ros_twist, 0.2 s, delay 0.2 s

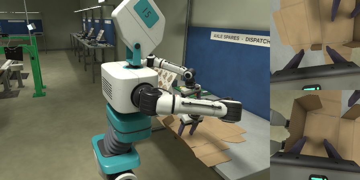R 414 -15 18, 1 35 -94, 100 -1 0, 80. L 557 116 110, 18 -1 -98, -98 1 -18, 101. Base. Camera -296 -893 700, 36 87 -34, 92 -39 0

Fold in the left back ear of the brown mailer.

right_twist: {linear: {x: 0.000, y: 0.000, z: 0.000}, angular: {x: 0.00, y: 0.00, z: 0.00}}
right_gripper: {position: 0.080}
left_twist: {linear: {x: -0.014, y: 0.006, z: -0.130}, angular: {x: 0.01, y: 0.04, z: 0.00}}
left_gripper: {position: 0.101}
cmd_vel: {linear: {x: 0.000, y: 0.000}, angular: {z: 0.00}}
